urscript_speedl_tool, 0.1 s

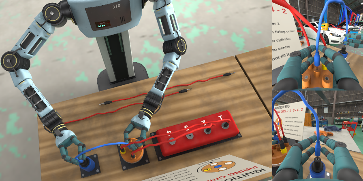R -287 907 165, 63 0 -78, -78 0 -63, 4, tips 18 -8 133, 19 12 132, -19 16 131, -19 -15 132. L -81 916 221, -45 0 -89, -89 0 45, 3, tips 19 8 133, 19 -11 133, -19 -16 132, -19 15 131. Base. Camera 1878, -5 89 46, 100 6 0

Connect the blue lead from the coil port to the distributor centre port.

speedl(in_tool([-0.042, -0.001, 0.000, 0.00, 0.00, 0.00]), a=5) # right
rq_move(255) # right
set_thumb([0.000, 0.086, -0.042]) # right
set_index([0.000, -0.095, -0.066]) # right
set_middle([0.000, -0.119, -0.054]) # right
set_ring([0.000, 0.121, -0.058]) # right
speedl(in_tool([-0.043, 0.001, -0.006, 0.00, 0.00, 0.00]), a=5) # left
rq_move(255) # left
set_thumb([0.001, -0.099, -0.060]) # left
set_index([0.000, 0.138, -0.105]) # left
set_middle([0.000, 0.141, -0.095]) # left
set_ring([0.000, -0.143, -0.091]) # left
set_base([0.000, 0.000, 0.00])
